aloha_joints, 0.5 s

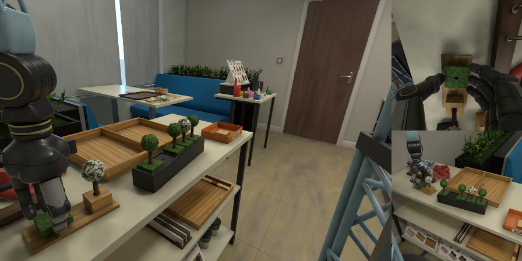R joints 2 74 -5 113 -26 -9 51, 537 -54 46, 2 0 -100, 89 -46 2, 52, tips 0 -39 175, 30 36 178, 0 36 178, -30 36 178. Torso joints 850. Camera 175 214 364, 19 -92 -34, -97 -22 4
[0.030, 1.297, -0.080, 1.977, -0.462, -0.165, 0.882, 0.34, 0.000, -0.039, 0.175, 0.030, 0.036, 0.178, 0.000, 0.036, 0.178, -0.030, 0.036, 0.178, 0.850]

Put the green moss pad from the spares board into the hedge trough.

[0.093, 1.087, -0.059, 2.128, -0.494, -0.105, 0.834, 0.24, 0.000, -0.029, 0.174, 0.030, 0.031, 0.177, 0.000, 0.031, 0.177, -0.030, 0.031, 0.177, 0.850]
